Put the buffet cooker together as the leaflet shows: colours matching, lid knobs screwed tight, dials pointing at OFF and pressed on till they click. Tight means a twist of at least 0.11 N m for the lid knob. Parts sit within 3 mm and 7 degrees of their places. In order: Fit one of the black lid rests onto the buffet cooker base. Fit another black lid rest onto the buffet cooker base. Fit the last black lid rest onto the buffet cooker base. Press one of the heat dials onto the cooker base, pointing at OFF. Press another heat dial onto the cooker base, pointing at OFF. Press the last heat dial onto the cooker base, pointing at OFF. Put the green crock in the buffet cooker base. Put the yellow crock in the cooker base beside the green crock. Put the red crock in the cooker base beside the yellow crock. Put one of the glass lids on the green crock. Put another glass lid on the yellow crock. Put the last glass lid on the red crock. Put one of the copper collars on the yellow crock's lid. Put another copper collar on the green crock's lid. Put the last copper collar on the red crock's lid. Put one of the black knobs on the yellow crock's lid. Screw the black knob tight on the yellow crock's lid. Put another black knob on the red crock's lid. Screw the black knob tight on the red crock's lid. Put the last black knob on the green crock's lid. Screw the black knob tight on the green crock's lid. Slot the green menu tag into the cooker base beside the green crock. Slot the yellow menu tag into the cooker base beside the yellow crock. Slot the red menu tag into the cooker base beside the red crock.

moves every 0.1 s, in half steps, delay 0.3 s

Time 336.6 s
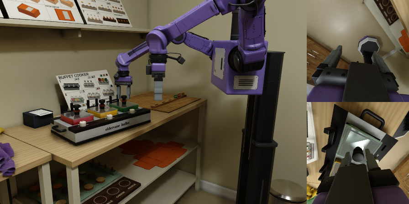C514 R460582609500600501599500487033e535491617 L508552486500600500500500600094e581460469

R500498500497506500490
R500498500497512500500
R501500498500514500500
R500500500500514500500
R500500500500514500500
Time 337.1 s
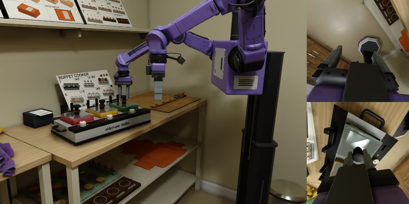C514 R460582609500600500599500486032e535490617 L508552486500600500500500600094e581460469

R500498500500512500500
hold
hold
hold
hold
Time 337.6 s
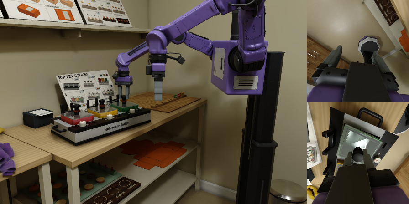C514 R460582609500600500597500477032e535491616 L508552486500600500500500600094e581460469

hold
R500498500499492502500
R500498500499484502500
R500498500499482502500
R502500501500488500514
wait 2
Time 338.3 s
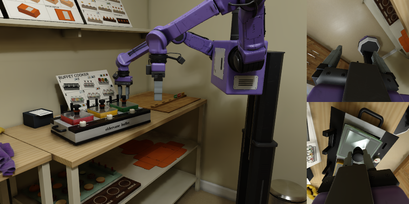C514 R460582609500600500598500483032e535490617 L508552486500600500500500600094e581460469

hold
hold
hold
hold
hold
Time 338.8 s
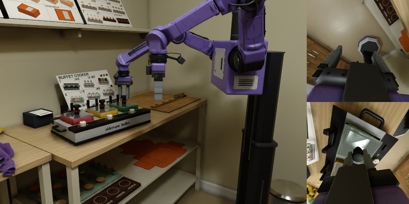C514 R460582609500600500599500485046e535490617 L508552486500600500500500600094e581460469

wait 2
R500478500
R501458498
R506440500
R520440504500496500500
R554452515500480500500
R591468526500460500500
